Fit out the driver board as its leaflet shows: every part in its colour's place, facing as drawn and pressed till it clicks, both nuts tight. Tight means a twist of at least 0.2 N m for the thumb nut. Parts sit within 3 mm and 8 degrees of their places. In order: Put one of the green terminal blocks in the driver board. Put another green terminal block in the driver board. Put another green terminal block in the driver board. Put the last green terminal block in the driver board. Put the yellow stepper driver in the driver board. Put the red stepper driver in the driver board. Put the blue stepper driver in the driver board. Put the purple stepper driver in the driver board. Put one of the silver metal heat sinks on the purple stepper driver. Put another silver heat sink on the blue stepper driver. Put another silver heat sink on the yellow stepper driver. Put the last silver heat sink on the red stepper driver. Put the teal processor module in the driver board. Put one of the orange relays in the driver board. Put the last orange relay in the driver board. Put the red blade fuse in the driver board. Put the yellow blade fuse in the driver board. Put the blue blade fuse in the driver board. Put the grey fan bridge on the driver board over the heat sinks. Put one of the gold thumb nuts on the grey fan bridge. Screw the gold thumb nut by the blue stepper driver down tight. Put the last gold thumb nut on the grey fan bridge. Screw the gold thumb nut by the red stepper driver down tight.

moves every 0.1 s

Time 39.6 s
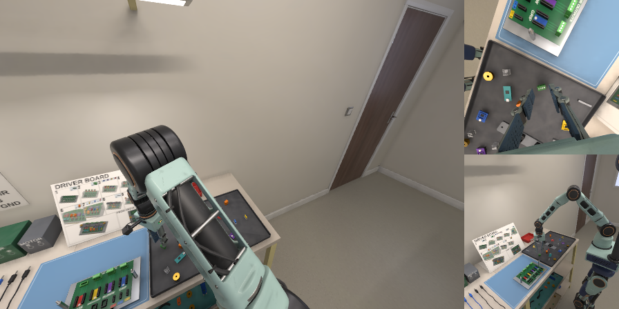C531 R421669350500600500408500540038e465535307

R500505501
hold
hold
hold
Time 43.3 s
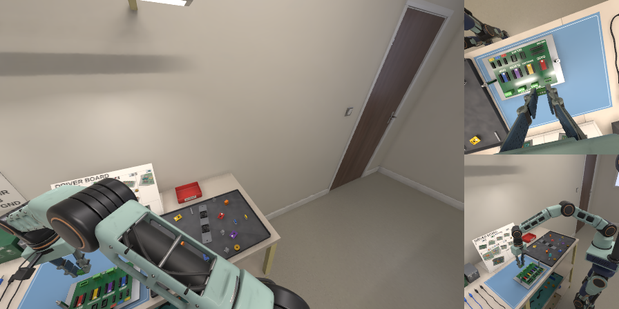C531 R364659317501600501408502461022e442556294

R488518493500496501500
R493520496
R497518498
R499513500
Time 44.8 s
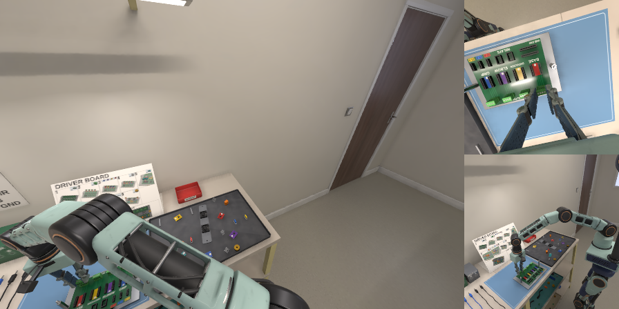C531 R360670315500600500410500457022e438564294

R501506501499500500500
R500507501
R501507501
R503507501
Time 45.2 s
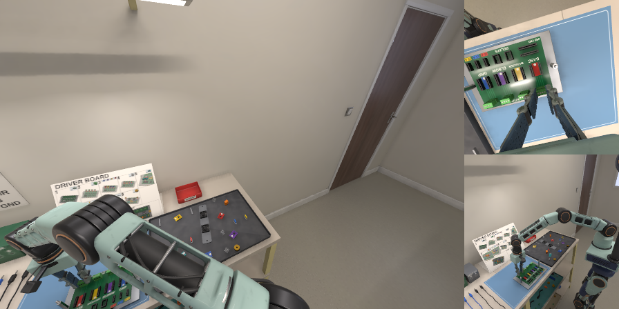C531 R360673315500600499410499457022e438566295

R501504500
R498503499
R498504499
R499506499
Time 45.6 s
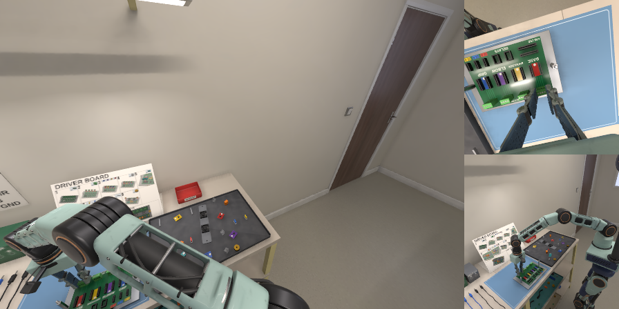C531 R360673315500600500410500457022e437567295

R500508500
R501510500
R501512500
R501514500
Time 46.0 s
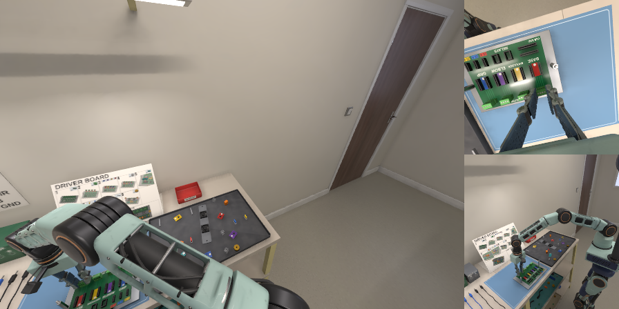C531 R359673315500600500410500457022e436567295

R501514500
hold
hold
R501506500
R501500500
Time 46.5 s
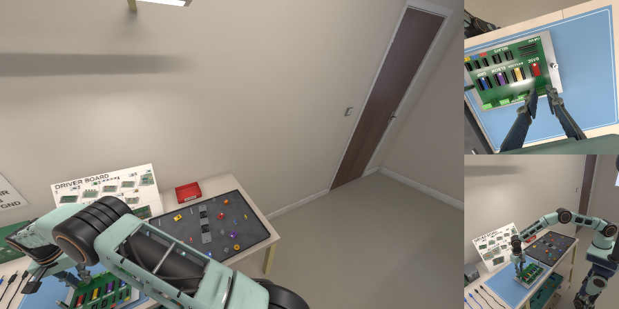C531 R360673315500600500410500457022e437566295

R501498500
hold
hold
R501498500499500500510
R501498500499500500508
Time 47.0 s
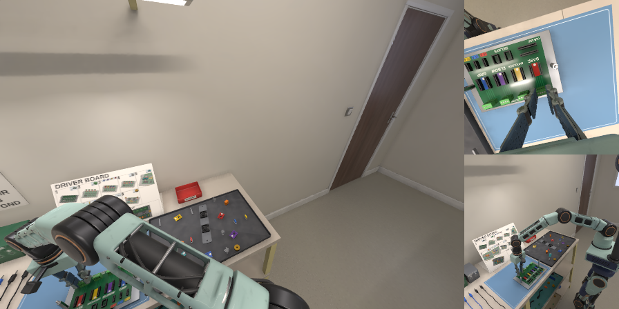C531 R360673315500600500409500458022e438566295

hold
hold
hold
hold
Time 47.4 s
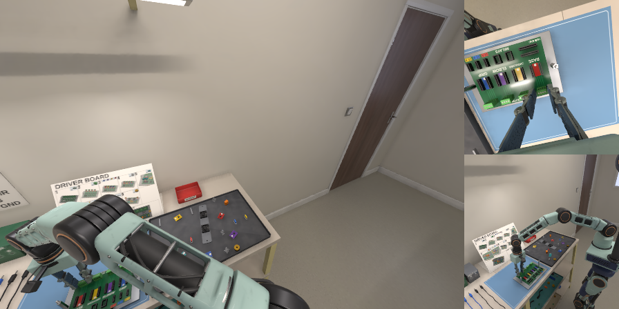C531 R360673315500600499409500458030e438566295

R500488500
R501475502
R508469510501498500500
R518472519500497500504
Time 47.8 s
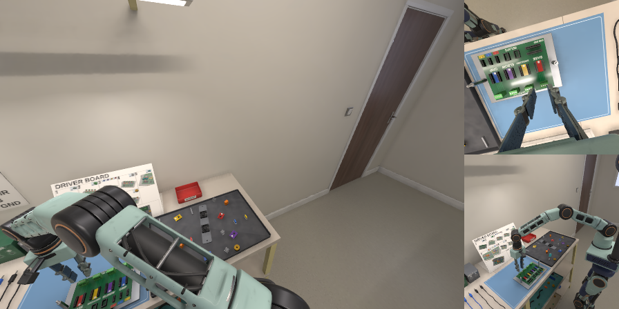C531 R363663318500600500410500456030e440560295

R526483529500496500500
R531495536500495500505
R534502539500495499500
R534502539500495499500
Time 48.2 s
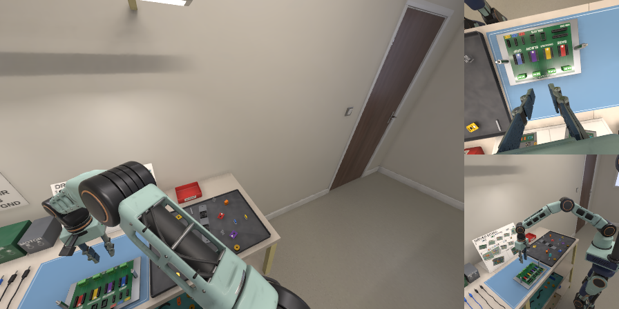C531 R376660333500600500414500450036e448551303

R534502538500495499500
R535502539500495500505
R534503538500495500500
R534503539500495499500
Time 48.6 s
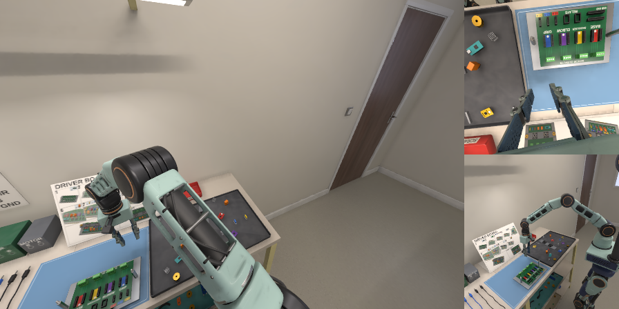C531 R392661350500600499418499443041e457547312

R534503539501495499500
R534503539501495500505
R535502539500495500500
R534502539500495500500
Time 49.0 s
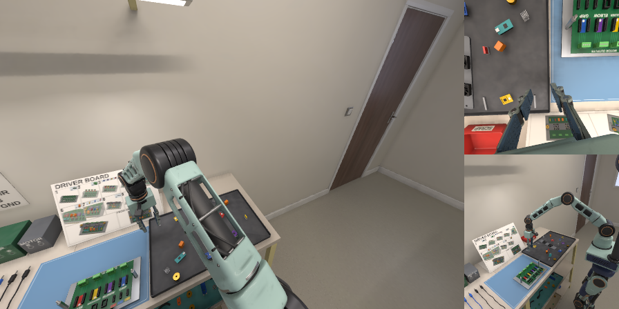C531 R407662367500600499423499437046e465546320

R534503539501495499503
R534504539501495499505
R533505538500495500500
R531508535500495500500
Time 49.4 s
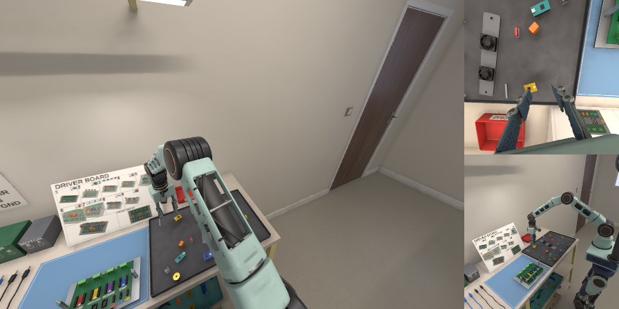C531 R421664384500600500428500431051e473548329

R521513524
R510518511
R503513503
R501506501
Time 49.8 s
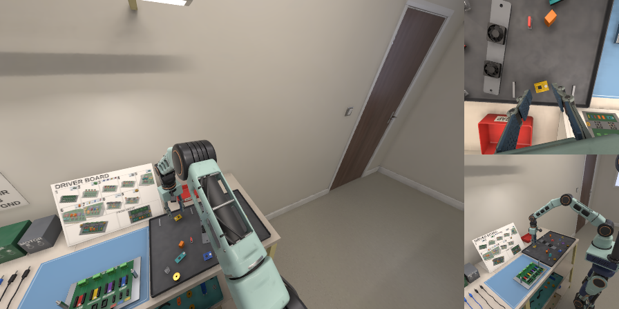C531 R426670389500600500429500430051e475553333

hold
hold
hold
R500509500500499500500
R500517500
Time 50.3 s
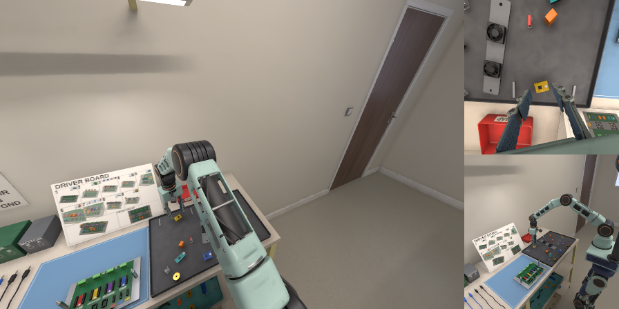C531 R426672389500600500429500429051e474554334

R500519500500499500500
R500515500
R500509500
R500504500
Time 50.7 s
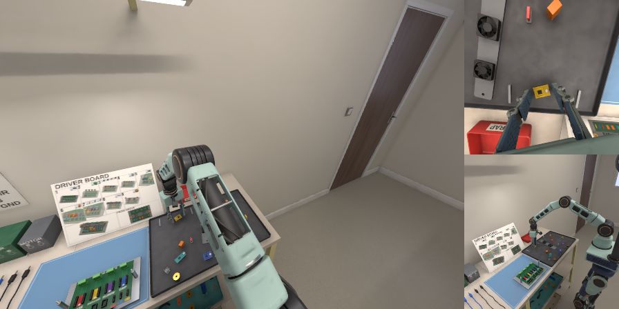C531 R426678389500600500430500429051e473557335

hold
hold
R500500500500500500460
R500500500500500500460
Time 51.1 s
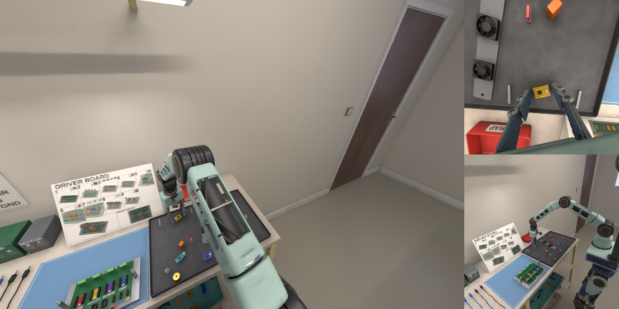C531 R426678389500600500430500429050e473557335

R500500500500500500460
R500500500500500500460
hold
hold
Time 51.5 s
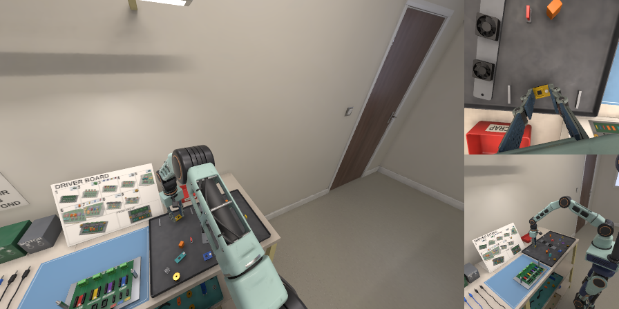C531 R426678389500600500430500429034e473557335

hold
hold
R500487500
R499474499e507485495
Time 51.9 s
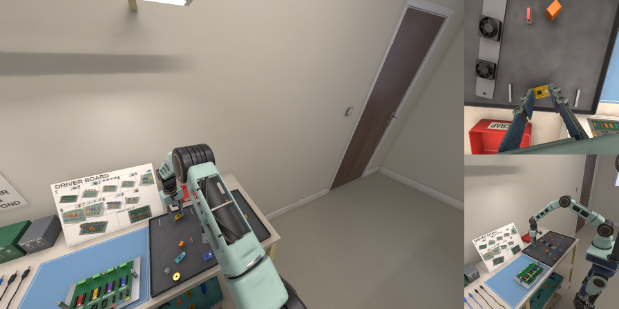C531 R426677389500600500430500429034e474556335

R496466493500499500500e507480492
R491467485500496500500
R485475476500490499500
R480486468499484499500
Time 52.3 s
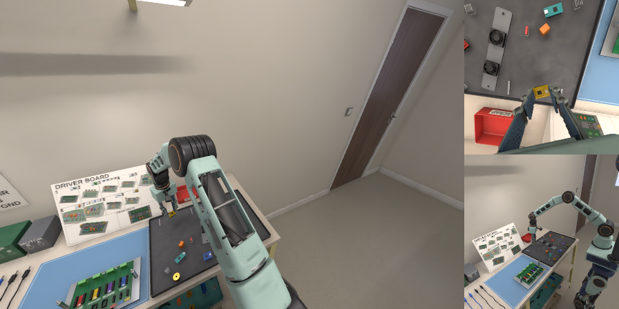C531 R421663381500600501438501422034e475547330

R477494463499482500500
R475496459500482500500
R474497458500482500500
R473498457499482500500
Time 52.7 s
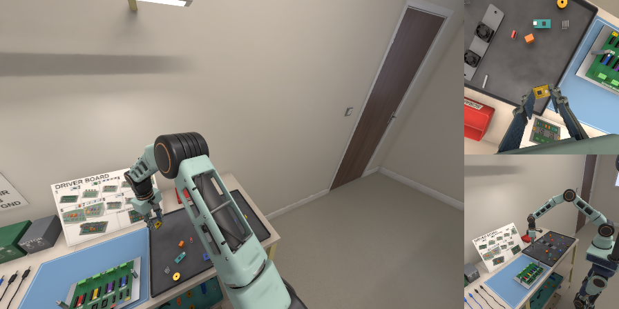C531 R410661363500600500462500408034e472543323

R473498458499482500500
R474497457500482500500
R475497457500482500500
R474497459500482500500
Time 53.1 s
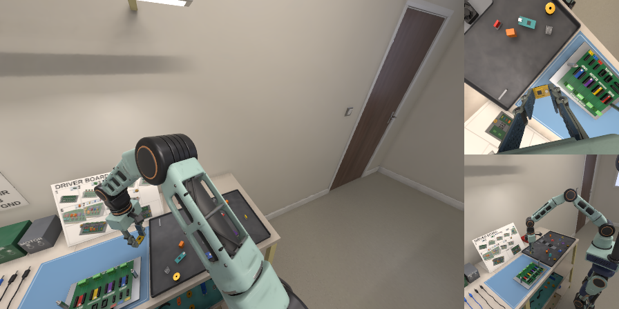C531 R398660345500600500489500401034e467541317

R474498459499482500500
R475498459499482500500
R475498458500482500500
R474498458500482500500
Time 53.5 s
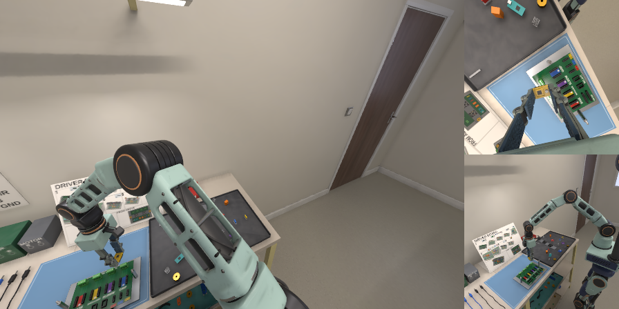C531 R387659326501600500516500401034e460542311

R474498458500482500500
R476500461500483501500
R480505469500485501500
R486512477500488500500
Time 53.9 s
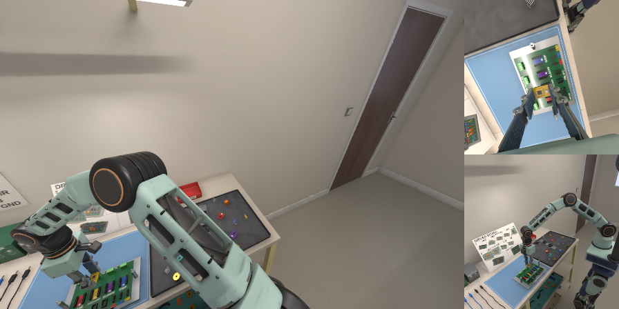C531 R378660311501600501540500408034e454545305

R491518486
R495520491499498501500
R497518496
R499514499
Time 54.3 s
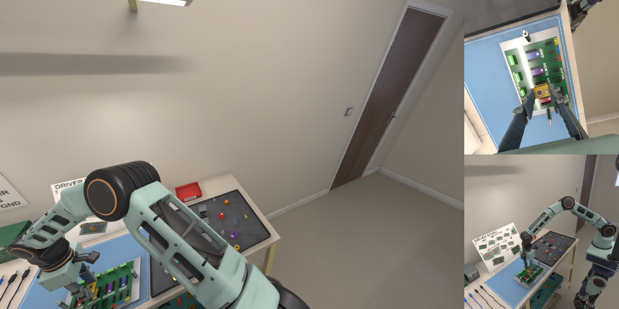C531 R376668308500600500543500410034e450550304

R500510500
R500506500
R500504500
hold
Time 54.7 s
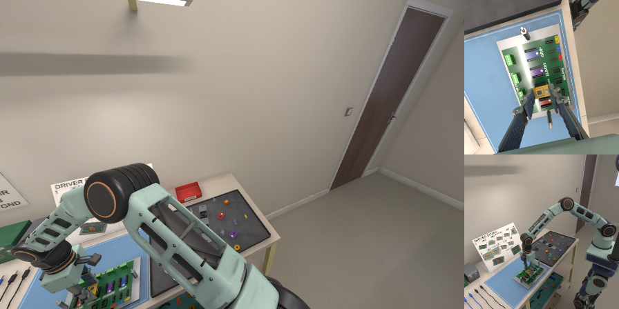C531 R375671308500600500543500410034e449552305

R500501500
hold
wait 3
R500502500501500499500
R500504500502500499500
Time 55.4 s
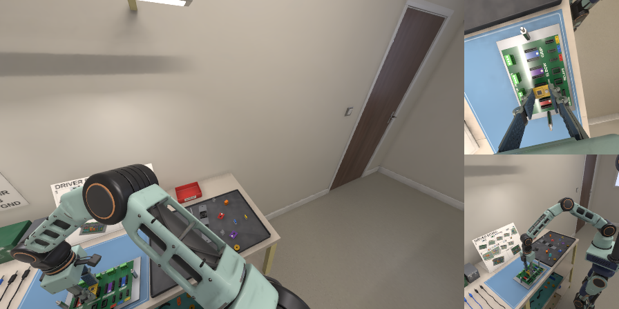C531 R375671308501600501543500410034e448552304

R500507500
R501508500
R501506499
R501506498
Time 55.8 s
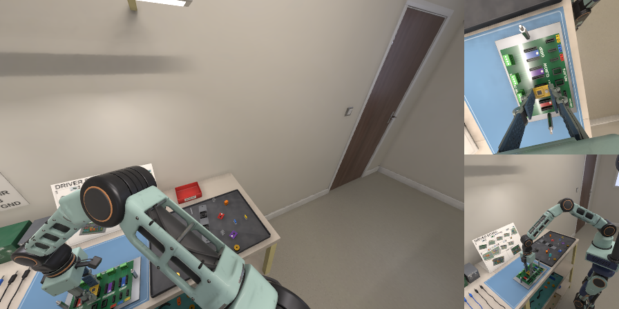C531 R375673308500600502543502410034e447553304

R500507500
R499507503
R499507503
R500508502
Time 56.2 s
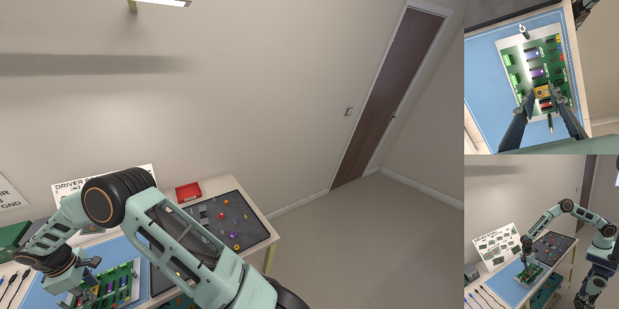C531 R375674308501600501543501410034e446554304

R500511501
R500513500
R500513500
hold
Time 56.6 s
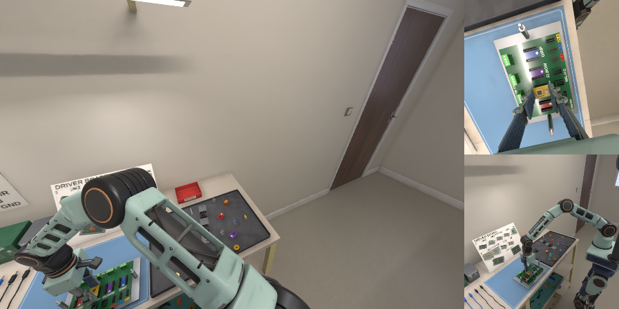C531 R375674308500600501543501410034e446555304

hold
R500505500
R500500500
R500498500
hold
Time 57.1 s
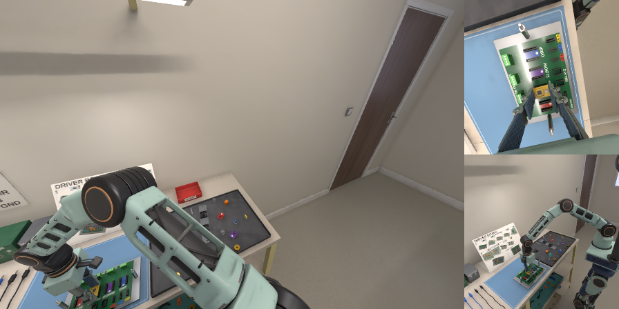C531 R376674308501600501543501410034e447554304

hold
R500498500500500500510
R500498500500500500508
hold
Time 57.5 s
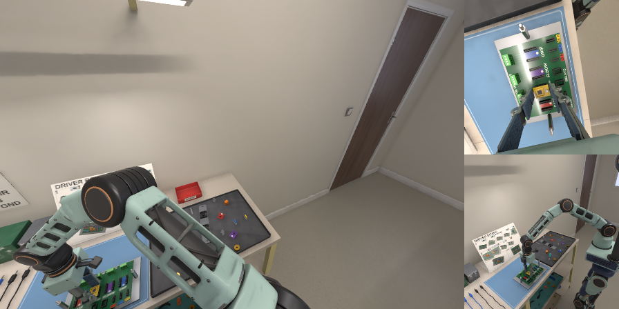C531 R375674308501600501543501410040e447554304

hold
hold
hold
R501488500
R502475502
